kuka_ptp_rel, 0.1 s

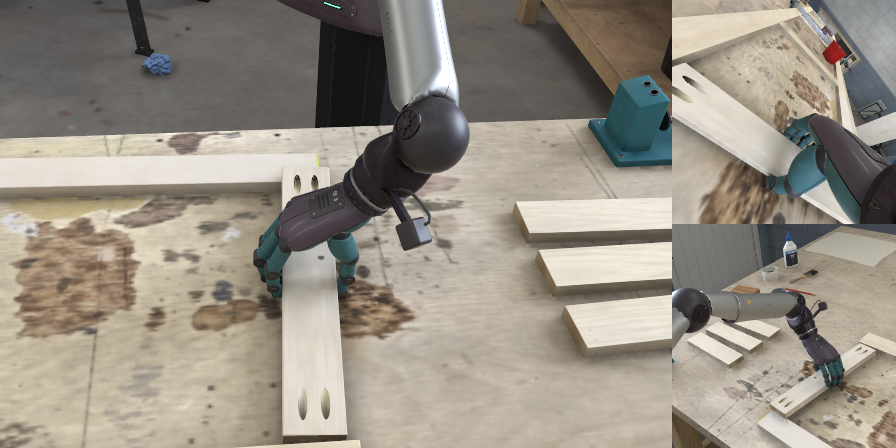R joints -48 71 -7 42 -32 74 104, 596 390 904, -3 -4 -100, 67 -74 1, 58, tips 16 10 125, 20 83 126, 3 83 125, -13 82 121, -27 82 110. Torso joints 725. Camera 1088 745 1545, -62 -41 -67, -60 80 6

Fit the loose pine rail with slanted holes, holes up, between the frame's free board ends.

PTP_REL {A1 0.13, A2 -0.52, A3 0.20, A4 0.57, A5 -0.10, A6 -0.91, A7 -0.77}
GRIP(43.0)
